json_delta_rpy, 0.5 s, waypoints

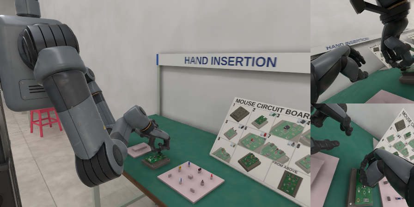R 481 -90 35, 5 1 -100, 97 -25 4, 0, tips 17 38 108, 24 51 109, 6 44 75, -13 40 66. L 520 14 86, 70 -54 -47, -45 17 -88, 26, tips 17 -26 124, 25 -68 125, 6 -68 124, -13 -41 66. Base. Camera -1 -754 460, 55 80 -24, 82 -57 0

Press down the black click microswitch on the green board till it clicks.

{"right": {"position": {"x": -0.7, "y": 1.3, "z": -6.4}, "thumb": {"thumb_x": 0.8, "thumb_y": 3.3, "thumb_z": -1.8}, "index": {"index_x": 0.0, "index_y": -2.3, "index_z": -1.4}, "middle": {"middle_x": 0.0, "middle_y": 0.0, "middle_z": -2.5}, "ring": {"ring_x": 0.0, "ring_y": 0.0, "ring_z": -2.5}}, "left": {"thumb": {"thumb_x": 0.0, "thumb_y": 0.2, "thumb_z": 0.0}, "index": {"index_x": 0.1, "index_y": 0.1, "index_z": 0.0}, "middle": {"middle_x": 0.0, "middle_y": -0.4, "middle_z": 0.2}, "ring": {"ring_x": 0.0, "ring_y": 0.0, "ring_z": 0.1}}, "base": {"forward": 0.1, "left": 0.0, "turn_left": 0.0}}
